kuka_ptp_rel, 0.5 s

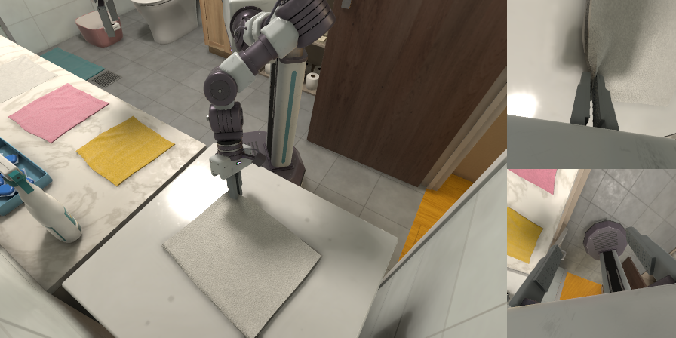R joints 150 -14 -146 72 -22 74 -165, 517 48 1077, 0 0 -100, 0 -100 0, 104. L joints 21 128 -51 118 -57 -4 50, 204 664 866, -1 40 -91, 78 58 25, 7. Torso joints 574. Camera 245 1117 1540, -12 -62 -77, -98 18 0

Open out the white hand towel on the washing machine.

R: PTP_REL {A1 -0.15, A2 -0.09, A3 -0.09, A4 -0.22, A5 0.03, A6 0.10, A7 -0.03}
L: PTP_REL {A1 13.48, A2 9.29, A3 -18.94, A4 7.77, A5 10.78, A6 -3.95, A7 -24.32}
L: GRIP(4.5)
